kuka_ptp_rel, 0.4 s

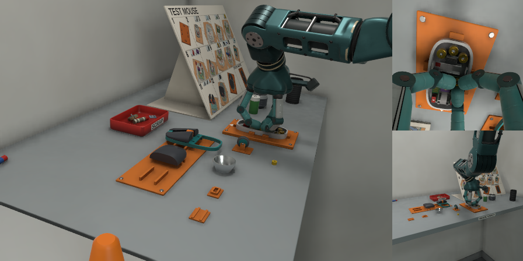R joints 54 13 77 -40 -92 -87, 239 -342 19, 1 0 -100, 85 53 1, 5, tips 0 -12 137, 9 5 136, -9 5 136. Torso joints 814. Base. Camera 633 317 307, -31 -87 -38, -95 30 8

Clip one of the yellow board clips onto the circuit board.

PTP_REL {A1 -0.11, A2 -0.20, A3 0.26, A4 -0.02, A5 -0.10, A6 0.07}
GRIP(17.9)
SET_thumb({thumb_x 0.0, thumb_y -5.0, thumb_z 0.1})
SET_index({index_x 4.9, index_y 3.3, index_z -0.1})
SET_middle({middle_x -5.0, middle_y 2.9, middle_z 0.0})
